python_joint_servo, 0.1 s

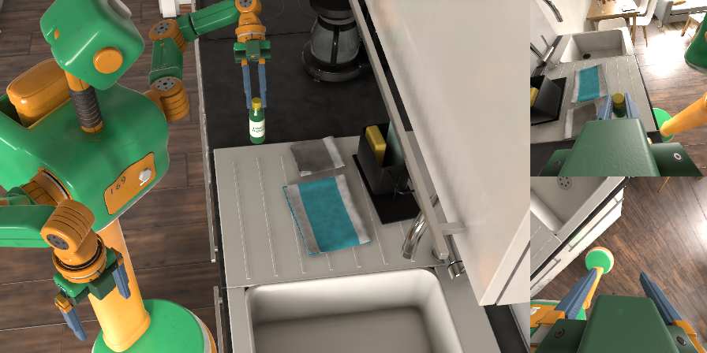R joints 152 35 -129 62 -49 115 -161, 346 -252 290, 0 0 -100, 0 -100 0, 80. L joints 98 140 -76 98 142 -101 -74, 168 354 177, 56 -59 -58, -72 -69 0, 21. Torso joints 819. Camera 843 -475 1195, -40 50 -77, 79 62 0
right.servo_j([2.645, 0.609, -2.249, 1.075, -0.862, 2.009, -2.816])
right.gripper.move(0.080)
left.servo_j([1.708, 2.444, -1.323, 1.704, 2.481, -1.771, -1.291])
left.gripper.move(0.021)
torso.move(0.819)

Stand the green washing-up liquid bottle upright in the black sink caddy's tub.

left.servo_j([1.688, 2.419, -1.279, 1.694, 2.503, -1.736, -1.232])
left.gripper.move(0.000)
